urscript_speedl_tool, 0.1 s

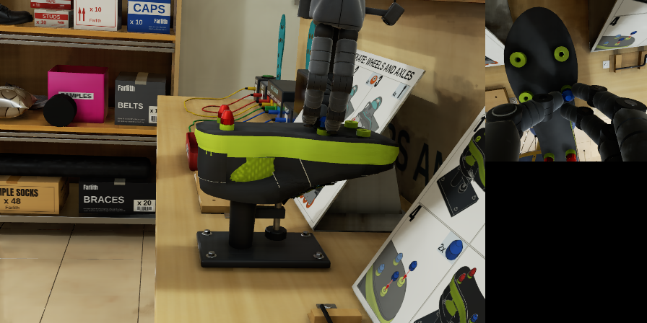R 115 148 823, -6 100 -8, -5 -8 -100, 2, tips 0 -15 177, 15 16 178, -15 2 175. Base. Camera 359, 2 26 97, 100 -7 0

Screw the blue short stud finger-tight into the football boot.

speedl(in_tool([0.002, -0.005, 0.000, 0.04, -0.07, 0.73]), a=5)
rq_move(255)
set_thumb([0.000, 0.000, 0.000])
set_index([0.000, 0.000, 0.000])
set_middle([0.000, 0.000, 0.000])
set_base([0.000, 0.000, 0.00])
